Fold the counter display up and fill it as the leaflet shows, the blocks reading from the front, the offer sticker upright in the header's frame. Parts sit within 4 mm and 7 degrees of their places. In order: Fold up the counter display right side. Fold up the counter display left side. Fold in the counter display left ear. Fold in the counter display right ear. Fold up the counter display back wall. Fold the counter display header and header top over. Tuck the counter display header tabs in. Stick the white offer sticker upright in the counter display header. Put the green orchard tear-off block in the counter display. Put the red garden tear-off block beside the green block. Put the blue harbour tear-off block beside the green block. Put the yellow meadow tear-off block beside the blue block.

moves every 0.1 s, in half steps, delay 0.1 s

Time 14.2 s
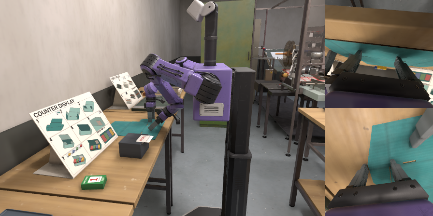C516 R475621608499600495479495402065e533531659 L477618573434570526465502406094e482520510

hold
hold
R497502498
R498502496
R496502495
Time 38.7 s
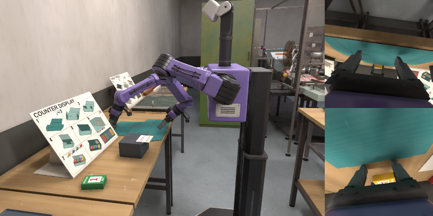C516 R411621582461592509478500403070e508543603 L490614567434571523470502405094e497520500

R532502495
R532500492
R532500492
R532500492
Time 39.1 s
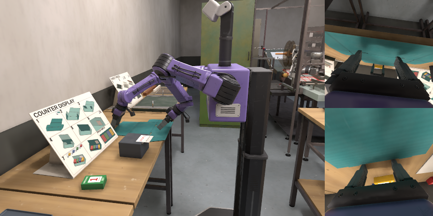C516 R416621581460591509478500402070e509538607 L490614567434571523470502405094e497520500

R525500495
R519500496
hold
hold
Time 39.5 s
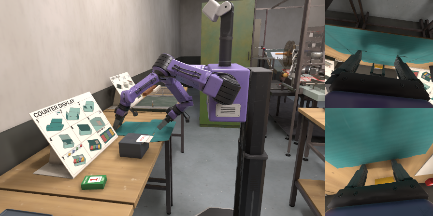C516 R421621580461592509478500403070e510535609 L491614567433571523470502405094e497520500

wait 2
R500500500
L500506500
L500516500
L500524500
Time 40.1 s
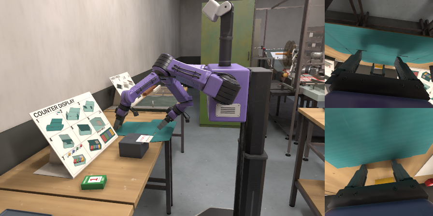C516 R421621580461592508478500402070e510535610 L490614567433571523470502405094e497520500

L500528500
L500528500
L501524498
L501524498
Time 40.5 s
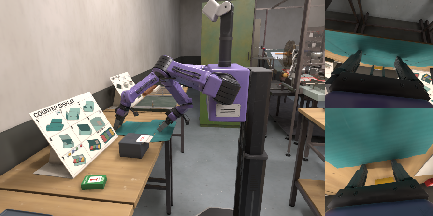C516 R421621580461592509478500403070e510535610 L490618567433571523470502405094e497522502

hold
L498520499
hold
hold
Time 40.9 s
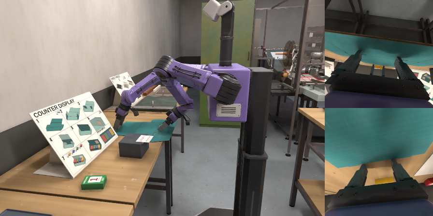C516 R421620580461592509478500403070e510535610 L491618567432570523470502405094e498522503

hold
hold
L498518499
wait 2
R501484510
R504468519498500499494
R509458533497500498500
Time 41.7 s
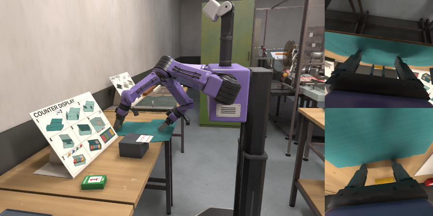C516 R422619580461592509478500402070e510534610 L491618567432570523470502405094e498522503

R516460544492498494489
R533468551486496493500
R552474559482496491489e547478592 L498520499
R575480560480496491500
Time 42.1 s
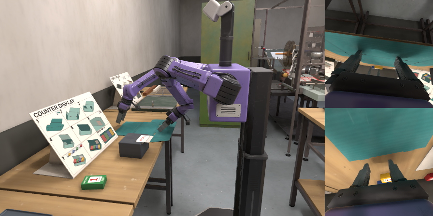C516 R425613587463593504479496402042e513530617 L491618567432570523470502405094e498522503

R594482561480494491489
R612488559478494490500e591484612
R626490556479494488489
R636494553477494487500e616504607
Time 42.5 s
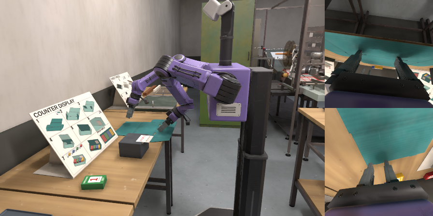C516 R441610596467594492481486403020e524525634 L491618567432570523470502405094e498522503

R640494550477494487489
R643496545477494487500
R642498540479494488492
R639500530476494489500e640546568
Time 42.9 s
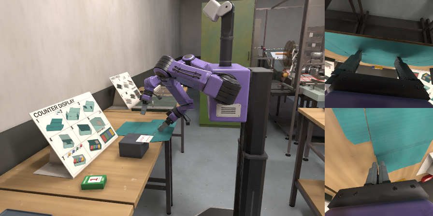C516 R463608604472594480483475405000e544526650 L491618567432570523470502405094e498522503

R633502524476494489500
R631508520471494493500
R631512516467494495500
R630520510463494497500
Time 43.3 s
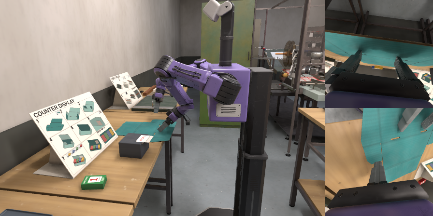C516 R485608608477591467485463408000e567534660 L491618567432570523470502405094e498522503

R628526506461494498500
R621534499461494498500
R611542493462494499500
R591556486472494498500
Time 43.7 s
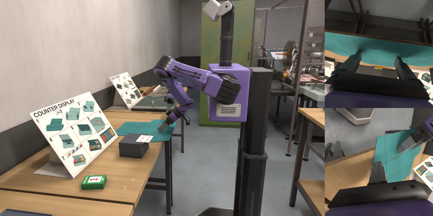C516 R506612609478582448488444418000e594551660 L491618567432570523470502405094e498522503

R568568481482496498500
R539572481
R517566482
R502546489
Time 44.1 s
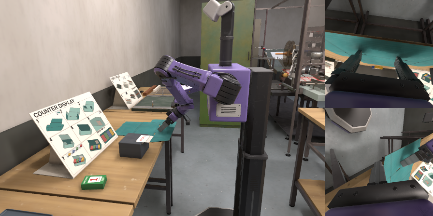C516 R517622605480577439489436424000e607559655 L491618567432570523470502405094e498522503

hold
hold
hold
R497502501
hold
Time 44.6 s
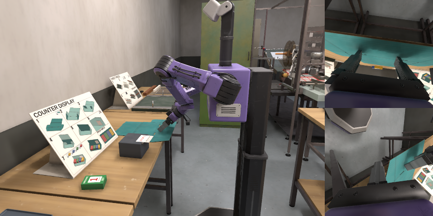C516 R517626604480577439489436424000e605558656 L491618567432570523470502405094e498522503

hold
hold
R494502501
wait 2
R494502501
hold
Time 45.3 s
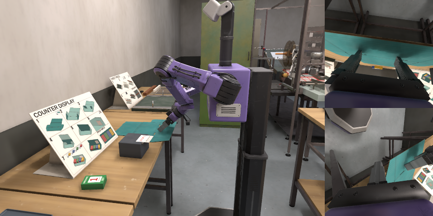C516 R516626604480577439489436424000e605558656 L491618567432570523470502405094e498522503

hold
hold
R496502495
R495502489
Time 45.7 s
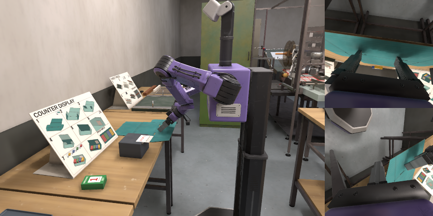C516 R516626604480577439489436424000e605558656 L491618567432570523470502405094e498522503

R493502481
R493500478499502502500
R493496481
R494490487
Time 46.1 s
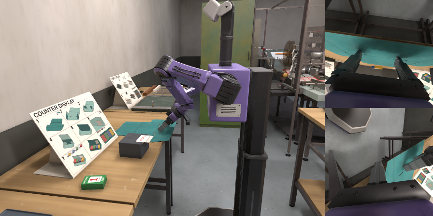C516 R516626601479577439489436424000e603557657 L491618567432570523470502405094e498522503

R496480492
R496472495
R495466497
R493466496 L497520498
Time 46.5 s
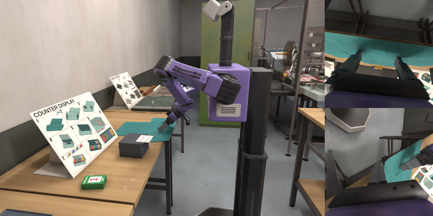C516 R516623600479576439489436424000e604557656 L491618567432570523470502405094e498522503

R492472497
R491480499
R493488500
hold
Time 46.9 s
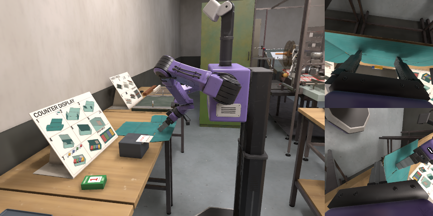C516 R515619600479577439489436424000e604557656 L491618567432570523470502405094e498522503

hold
hold
hold
R489494498
R483490493498500499500
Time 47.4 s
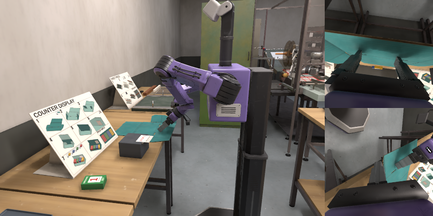C516 R515618600479577439489436424000e604557656 L491618567432570523470502405094e498522503

R471484493
R461484493
R452482497
R448484499
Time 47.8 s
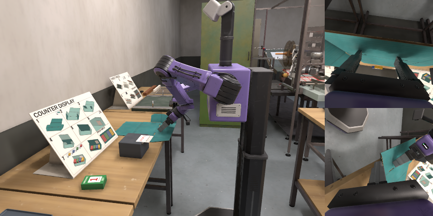C516 R512616599480576439489436424000e600555658 L491618567432570523470502405094e498522503

R447484500501500498500
R450486500502500494500
R452486497504500491500
R456488494506502487500
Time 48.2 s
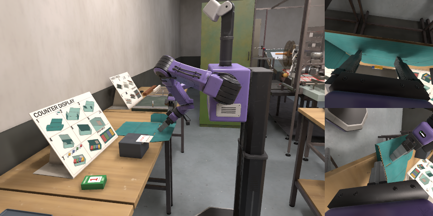C516 R504613599481577439488437423000e591550661 L491618567432570523470502405094e498522503

R460490492508502484500
R462492489508502484500
R463498483
R467502473
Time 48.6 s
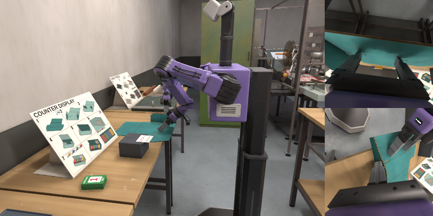C516 R499611597487581443482441421000e579541662 L491618567432570523470502405094e498522503

R475506473
R483508474
R490506483
hold
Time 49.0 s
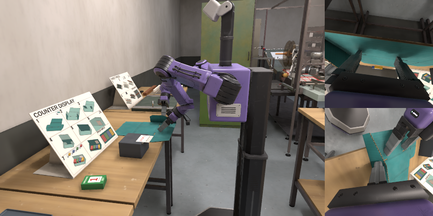C516 R495612593488582443481442421000e570537661 L491618567432570523470502405094e498522503

hold
hold
R498502503
R499502509501500498500
R501502517
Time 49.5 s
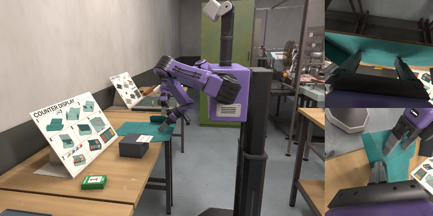C516 R495612593488582443481442421000e569536661 L491618567432570523470502405094e498522503

R502502526
R503504528
R503504531
R502504526
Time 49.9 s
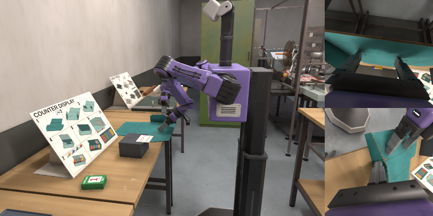C516 R496612595489582444481443420000e572537661 L491618567432570523470502405094e498522503

R500504522
hold
hold
hold
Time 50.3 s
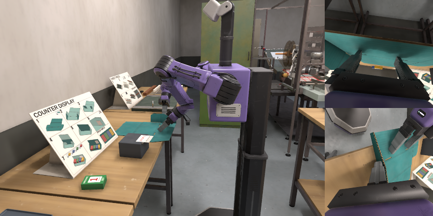C516 R497612599489582444481443420000e575539662 L491618567432570523470502405094e498522503

hold
R494500494
R493500488
R491500477502498501500
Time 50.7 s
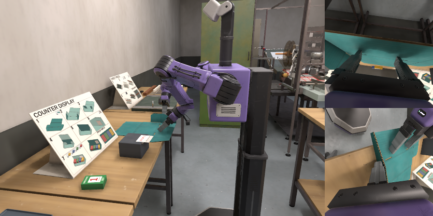C516 R497612599489582444481443420000e575539662 L491618567432570523470502405094e498522503

R490502469
R487506462
R488512461
R491514467
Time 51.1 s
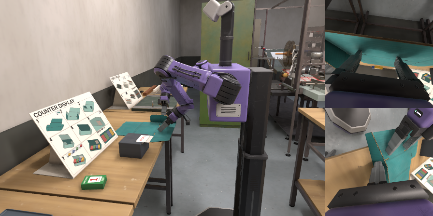C516 R495612594489583445482444419000e571537661 L491618567432570523470502405094e498522503

R492514476
R494510487498500499500
hold
R497504498
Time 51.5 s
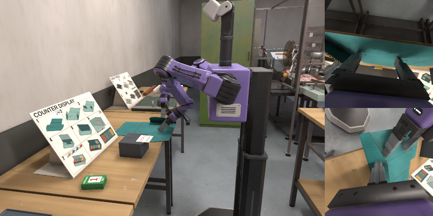C516 R494614591488582445482443420000e566535660 L491618567432570523470502405094e498522503

hold
hold
R498500503
R498496511
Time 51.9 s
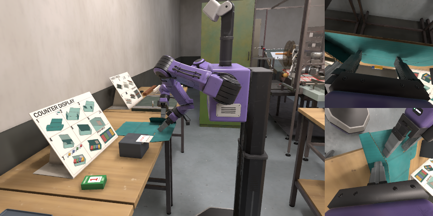C516 R494614590488582444482443420000e566535660 L491618567432570523470502405094e498522503

R501492520
R503490528498502499500
R504492534
R504496537
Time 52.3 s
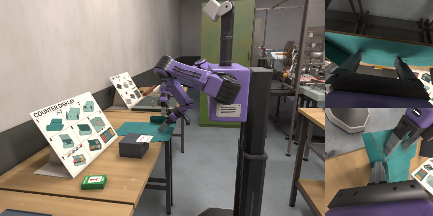C516 R495612593489582444482443420000e569536661 L491618567432570523470502405094e498522503

R502500533
R501502527
hold
R499502509
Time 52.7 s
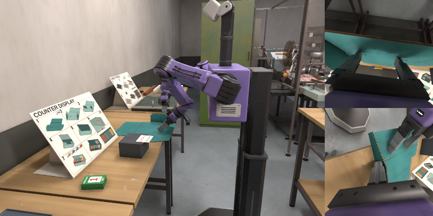C516 R496612598488582444481442420000e573538662 L491618567432570523470502405094e498522503

hold
hold
hold
R497504505
R498506511
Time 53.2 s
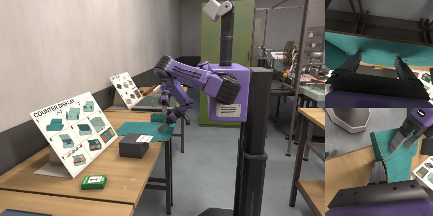C516 R496612599488582444481443420000e574538662 L491618567432570523470502405094e498522503

R500508514501498498500
R501506517
R502506516
R500506514
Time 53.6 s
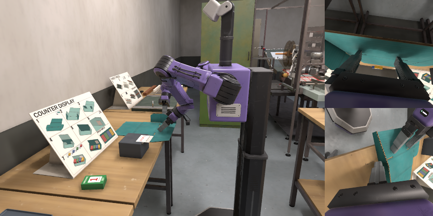C516 R497613601489582444481443420000e575539662 L491618567432570523470502405094e498522503

R498504511
hold
hold
hold
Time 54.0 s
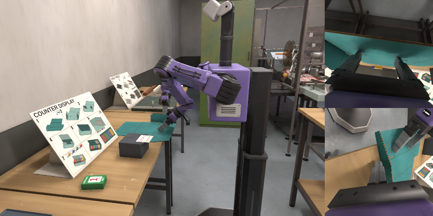C516 R497613602489582444481443420000e576540662 L491618567432570523470502405094e498522503

R496500495
R496498488
R495494475500502500500
R492494466
R489498459
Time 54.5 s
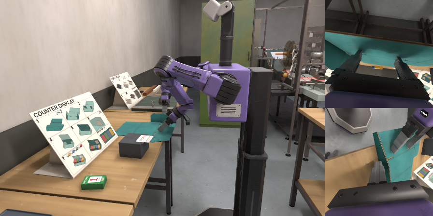C516 R497612600489582444481443420000e575539662 L491618567432570523470502405094e498522503

R488504456
R487512458
R489518459
R489520466e466494494
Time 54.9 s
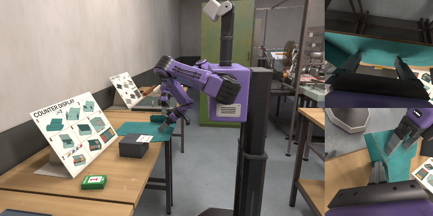C516 R496613593489582444481443420000e570536661 L491618567432570523470502405094e498522503

R492520476
R493514486
hold
R497506498
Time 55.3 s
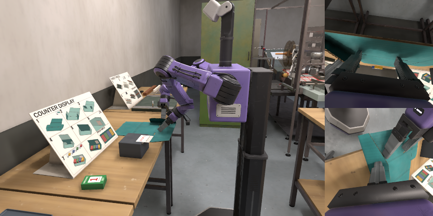C516 R495615589488582444481443420000e566535660 L491618567432570523470502405094e498522503

hold
hold
R497498505
R498494511
R499486523
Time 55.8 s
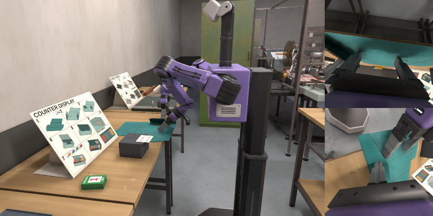C516 R495615589488582444481443420000e565535660 L491618567432570523470502405094e498522503

R499484533
R503482543499500502500
R503484545
R505488539
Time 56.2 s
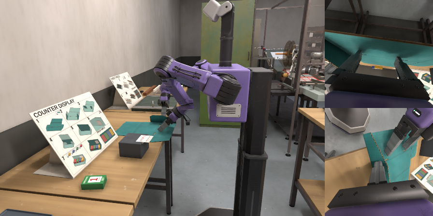C516 R496612595488582444481443420000e570536661 L491618567432570523470502405094e498522503

R503490531
R501494520
hold
hold
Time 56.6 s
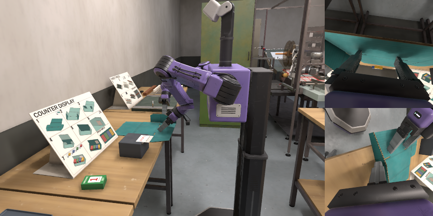C516 R497610599488582444482442420000e576539662 L491618567432570523470502405094e498522503

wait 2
R497498501e497494501 L497516498e496506499
R497486501e497482501 L497502498e496494499
R497466501e498464499 L497482498e494476498
R497448501e500448500 L497460498e497456498
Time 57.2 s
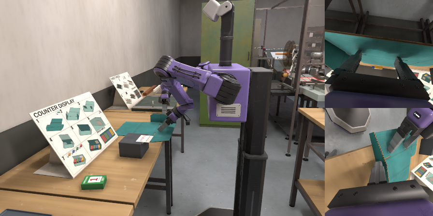C516 R497610600488582444481443420000e576539662 L491618567432570523470502405094e497522503

R500436500e500442500 L498440499e498442496
R501438498e498440499 L503438499e499440497
R503450499e496444499 L503448499e499448502
R500470500
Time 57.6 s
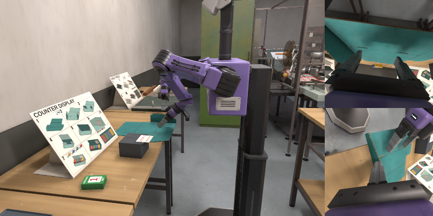C516 R496602600488582444481443420000e576530662 L490612567433571523470502405094e497514502

hold
hold
hold
hold
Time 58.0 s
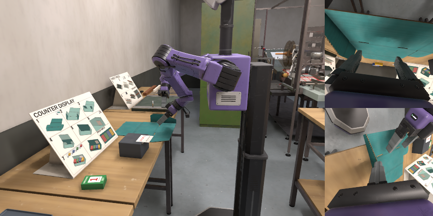C516 R496597600488582444481443420000e576526662 L490607567434571523470502405094e497510503

R503500495503500502514 L502496489501500496492
R503502492508500506511 L504496476501500491478
R504504486513502509500 L508494460504502483500
R508504481518502512509 L511494445505502479482
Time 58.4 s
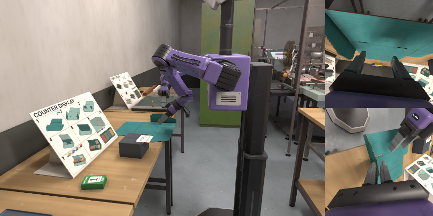C516 R496597600488582444482443420014e576526662 L491606566434572523470502405073e496509501

R508506477522502514500 L512494436505502474500
R508506474524502518509 L515494431506502470483
R505508472524502518500 L515496431505502467500
R503508471524504518509 L514498430507502468491
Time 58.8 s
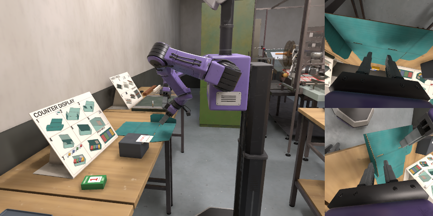C516 R497598596481587454485451414029e577526662 L493605556445579526469509405037e491507488

R498508470524504518500 L511500433508502470500
R497508469525504519511 L509502436512504472495
R495508468525506519500 L508504438513506473500
R492508466524506518511 L505506438517508475495
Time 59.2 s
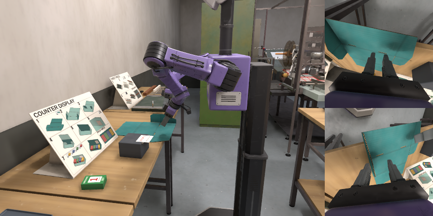C516 R497599592471590467487462408049e574524662 L494605545459586530470519406023e489507469

R490508464523508520500 L505508438517508475500e517524367
R490508462523508520511 L504508440519508475495
R489510459523508520500 L506512441519508475500
R486512457523508520511 L505514443519508475496
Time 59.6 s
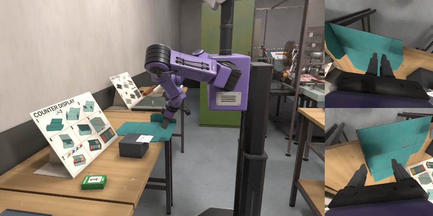C516 R496601587460590481487474404071e563518659 L495606536473588539470531410013e491510448

R485512454522508522500 L505516446519508475500
R488512453520508521511 L504518447519506475500
R489514452520508521500 L505518450519506475500
R490516450520508521500 L505520453518506476492
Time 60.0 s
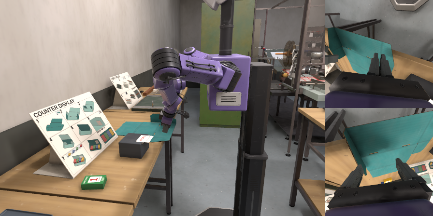C516 R494603580450586494485485402093e545514652 L496608526488586550471545415008e497513431

R489526442521506519500e383524409 L504526455516506480500
R487536436518504517500 L503536456514506483500
R488546439515502513500 L500552464
R491552448514500512500 L501564474
